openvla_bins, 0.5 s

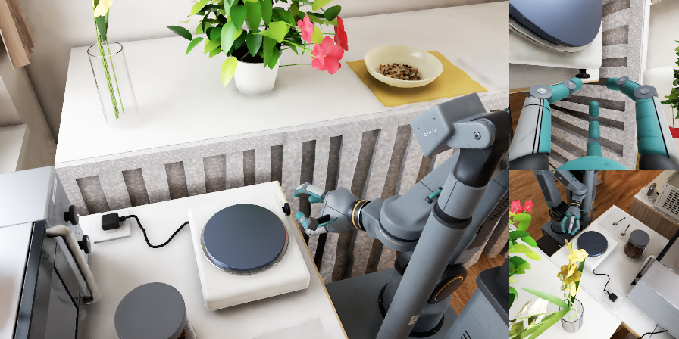R 113 76 926, -59 -7 80, 28 -95 12, 42, tips 0 -29 147, 25 15 147, -25 15 147. Camera 767, 0 -74 -67

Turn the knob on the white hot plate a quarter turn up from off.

128 139 139 128 128 128 75 128 128 128 128 128 128 128 128 128
